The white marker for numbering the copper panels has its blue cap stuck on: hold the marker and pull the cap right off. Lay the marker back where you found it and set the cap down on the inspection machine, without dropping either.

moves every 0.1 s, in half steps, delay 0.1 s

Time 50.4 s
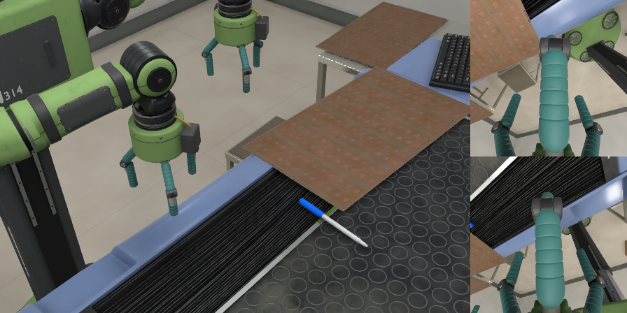C540 R468659416500600500432500426102e407612384 L497654496500600500432500426102e484600564

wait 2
Le495484498
Le490472498
R500500500500500500460 L500502504500498500460e487472502
R503500501502500499460 L495510516500496500460e488500515
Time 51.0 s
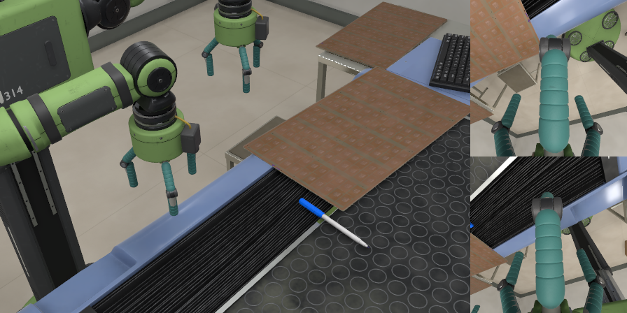C540 R468659416500600500432500426099e407612384 L497654496500600500432500426102e484598564

R506500504504500496460 L492520529500494500460e491540527
R509498504506500495474 L489528537500492500464e489558535
R509498504506502495500 L491534540500490500500e481546537
R512498505508502494500 L494542541500484500500
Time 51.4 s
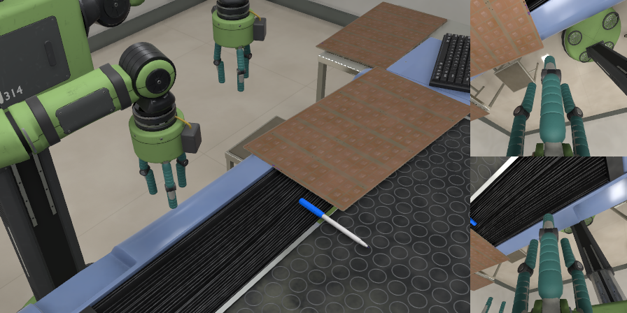C540 R469659417502600503432503427044e406612384 L496658501500600500435500424044e482602568

R512498505509502491500 L497552542500478500500
R514498506511502490500 L505558536502472499500
R518496509513502487500 L526562507500466500500
R522498509515502486500 L549562473500462500500
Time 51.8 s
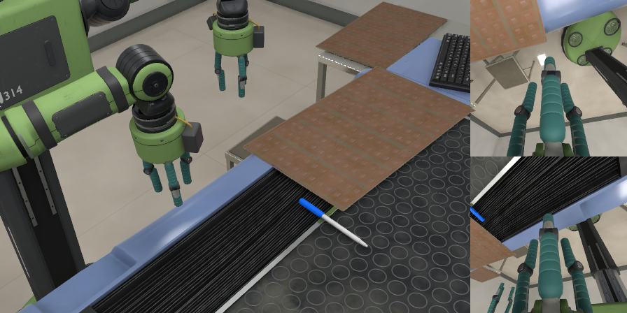C540 R471659418507599508432511428044e406614383 L496667507501600500446500416044e476600573

R524498508516502487500 L561552449500466500500
R523498506514502488500 L559538439500472500500e564694441
R519498506512502489500 L554524434500476500500e552674422
R515496508514502488500 L559518421500476500500e549640394
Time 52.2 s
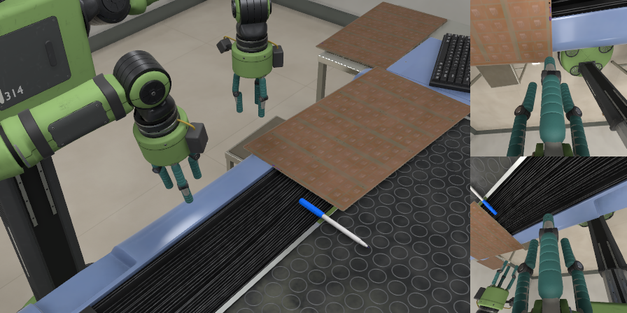C540 R475658419515597517432523430044e404616381 L506675499500600500464500407044e485622568

R518494509515502486500 L566516404502474499500e549608372
R522496509517502485500 L572518390502474499500
R527498509517502485500 L575518383502476499500
R526498511519502484500 L574518384501476497500
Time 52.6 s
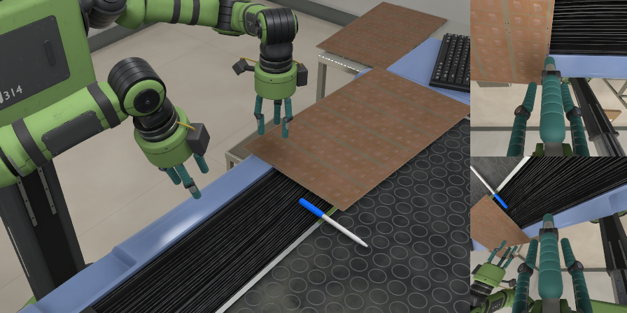C540 R479657421523594525434534434044e403619380 L517679483499600500479500402044e493643547

R524494512519502484500 L573516387501474497500
R522494512519502484500 L573518387500474496500
R523494511519502484500 L573520387498474496500
R525496510519502484500 L572530385499472498500
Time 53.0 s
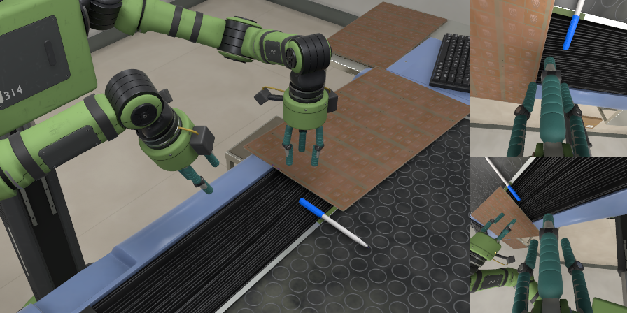C540 R483656423532588535437548439044e401623379 L530682463499600501495501400044e498647523

R525496510519504484500 L569538389499468498500
R525494510519504484500 L560546402498466496500
R523494511517502485500 L549552424500468496500
R521494510515502486500 L532550452500472496500
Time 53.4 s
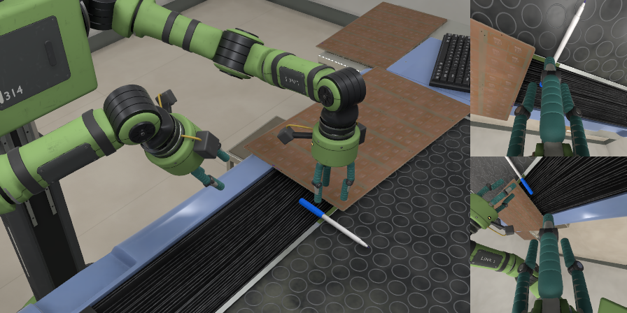C540 R488656425541580544441560446044e400627378 L542690444498600500514501401044e498642499

R518496509512502487500 L519542475498480496500
R512498505509502491500 L511526490498488496500
hold
L502502499
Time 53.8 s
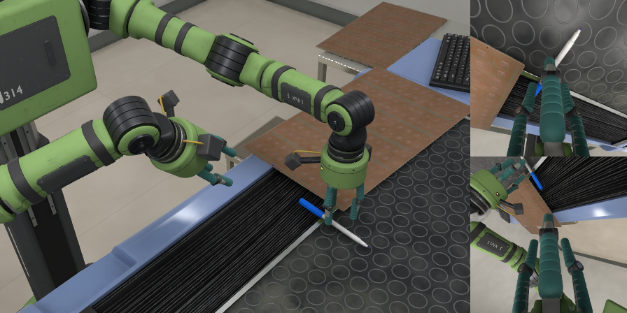C540 R490655426547573549445568451044e399631378 L545697440500600500525501403044e495640488

hold
hold
L498514501
L498526501
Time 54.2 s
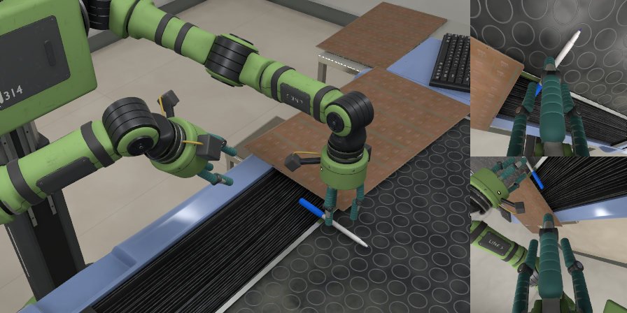C540 R490655426547573549445568452044e399631378 L545697439500600500525500403044e495640488

L498534501
L498532501
L498524501
L500514500
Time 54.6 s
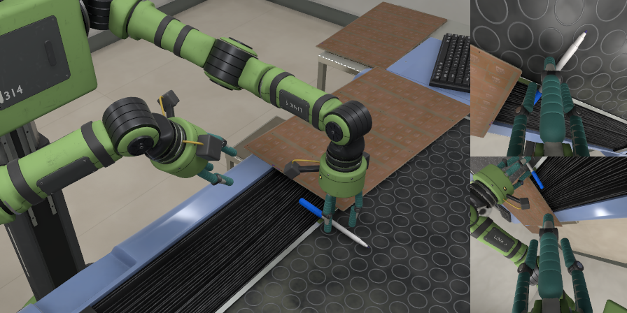C540 R490655426547573549445568452044e399631378 L544702440500600500525500403044e494642488

L499506498
hold
hold
L500502500500500500460
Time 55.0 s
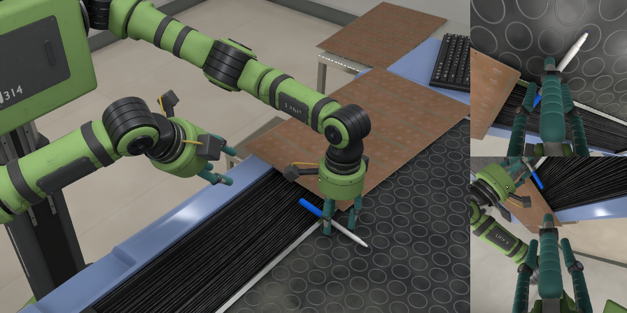C540 R490655426547573549445568452044e399631378 L544703440500600500525500403044e494642488

L500502500500500500460
L502502499498500501460
L501502497498500501476
hold
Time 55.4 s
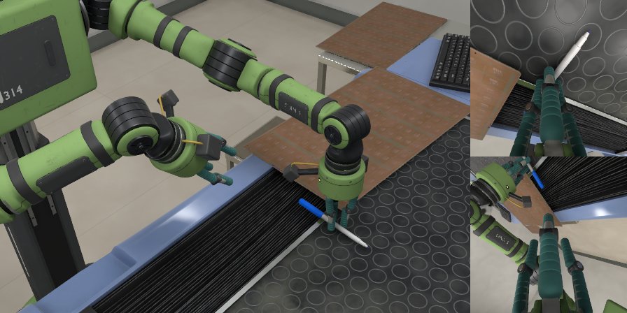C540 R490655426547573549445568452044e399631378 L544703440500600500525500403015e494642488

hold
R505508506 L500492500
R514522515 L498480501
R525540528 L488464499497500504500
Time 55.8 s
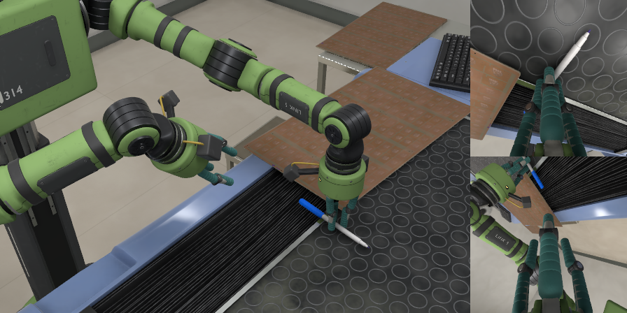C540 R491656426547573549445568452044e399631378 L544703440500600500525500403015e494642488

R538554539 L478454500491500509500
R544562547 L462454499484500517500
R545568549501502502500 L449458501479500524500
R547568548 L439466499474500529500
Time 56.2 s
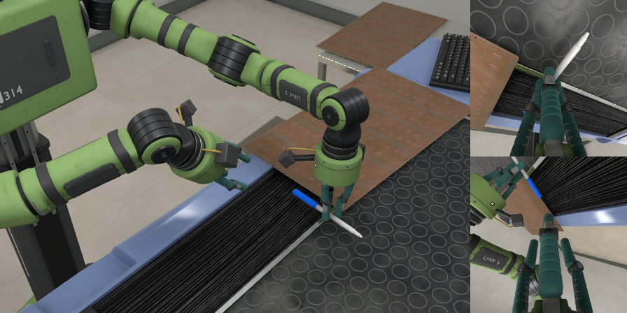C540 R498667434547573550445568452044e406636385 L538694439492599492525494403015e496644496

R546570546 L435468499472500530500
R541562542 L437472500474502529500e498534544
R532550536 L449474501477502525500
R521532523 L464480500483500520500
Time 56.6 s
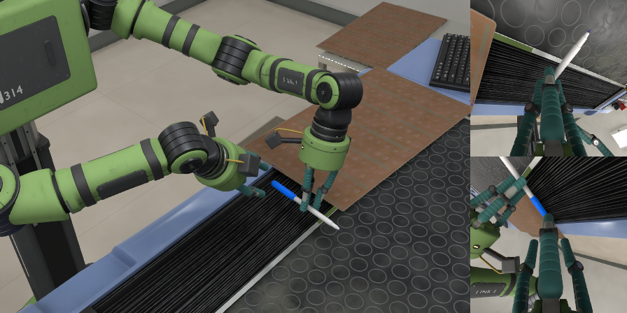C540 R506678442547573550444568452044e412641393 L528689439477594477527483405015e496649504

R510516511 L481488498
R504506503
hold
hold
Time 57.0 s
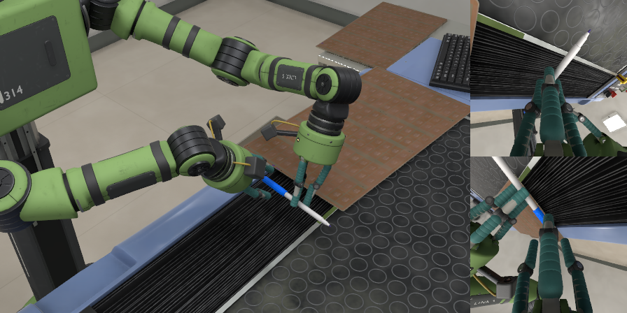C540 R507680443547573549444568453044e413642395 L526688439472592473528481406015e496651505

L500500500
R507510505
R519528515496502497500
R527540522
R528540524496502497500
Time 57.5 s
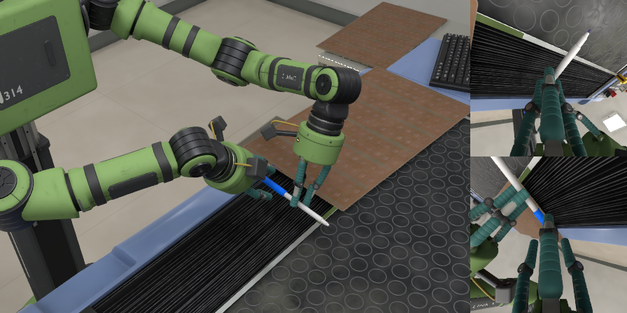C540 R508682444547573549444568452044e414642397 L525687439472592473528481406015e496651505

R521528519
R511520512
R504510504
hold
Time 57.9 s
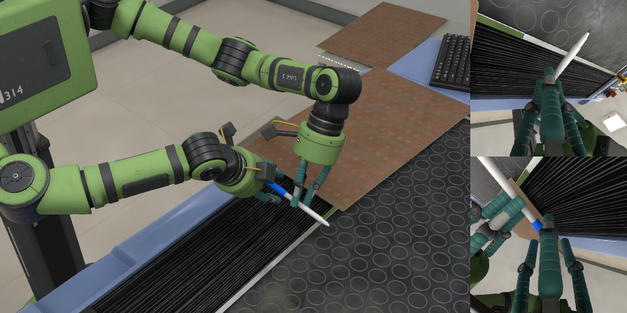C540 R512688448548573548445568452044e417644402 L526688439472592473528481406015e496651505

hold
R501500502
R501500502500500500460
R500500500500500500460
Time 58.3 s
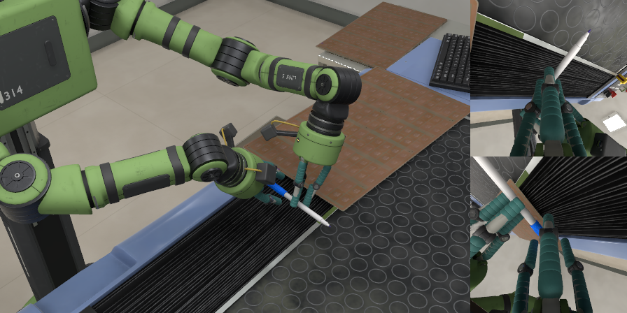C540 R512688448549573547445568452044e417644402 L526688439472592473528481406015e496651505

R500500500500500500460
hold
hold
hold
R500500500500500500461
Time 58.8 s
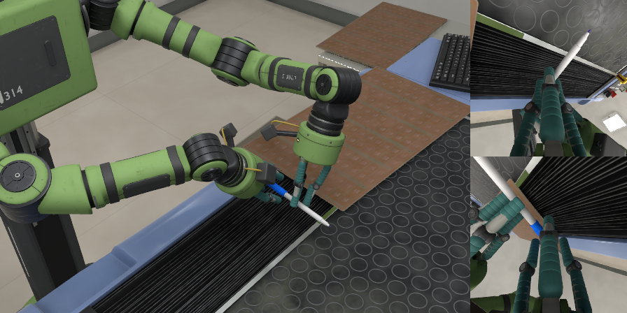C540 R512688448549573547445568452030e417644403 L526688439472592473528481406015e496651505

hold
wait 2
R496500502 L502500499500502500500
R493500508 L503500496
R486498516 L507500492
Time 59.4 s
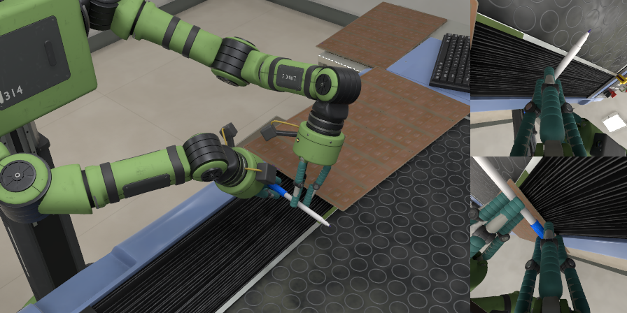C540 R512688448549573547444568452020e417644402 L526688439472592473528481406015e496651505

R477498525 L513500487
R477498525 L512500485
R476500523 L513500487
R482500518 L510500488
